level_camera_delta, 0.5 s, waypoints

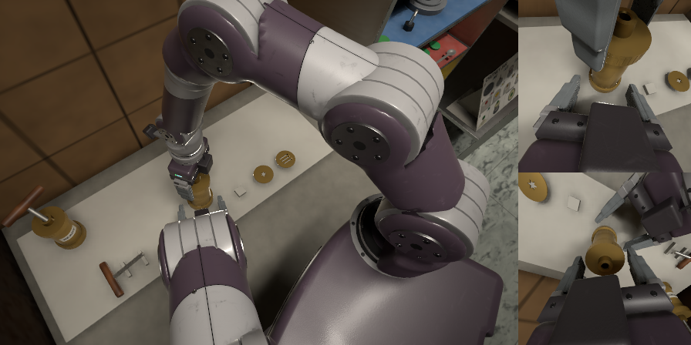R -113 693 335, 0 100 0, -31 0 -95, 79. L -103 774 297, -22 57 79, 96 0 27, 86. Base. Camera 822, 5 89 46, 100 -5 0

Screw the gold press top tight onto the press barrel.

R500500501500438500500 L500500500 B500500500
